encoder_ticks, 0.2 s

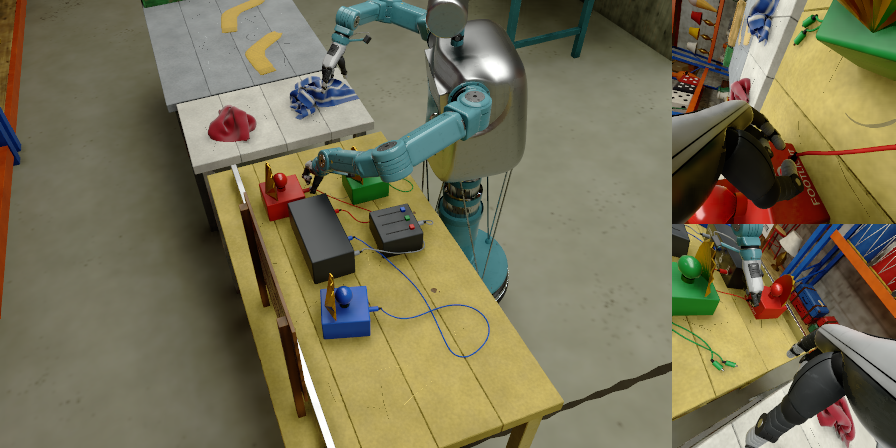R joints 80 64 -59 124 83 -71 14, 452 -203 1032, 0 0 -100, 71 71 0, 71, tips 15 -12 123, 16 105 124, 6 44 74. L joints 98 39 -117 95 71 -21 -13, 569 138 848, 37 10 -92, -26 97 0, 8, tips 18 -31 106, 18 -64 107, 6 -43 71. Torso joints 283. Base. Camera 482 1611 2159, 0 -70 -71, -100 5 -6
2961,2771,1378,3459,2992,1243,2207,71,15,-12,123,16,105,124,6,44,74,3159,2493,712,3123,2851,1812,1897,8,18,-31,106,18,-64,107,6,-43,71,283,0,0,2048

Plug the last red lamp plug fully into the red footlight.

2961,2771,1378,3459,2992,1243,2207,71,15,-12,123,16,105,124,6,44,74,3216,2493,705,3132,3056,1791,1709,12,17,-28,106,17,-66,108,6,-43,73,283,0,0,2048
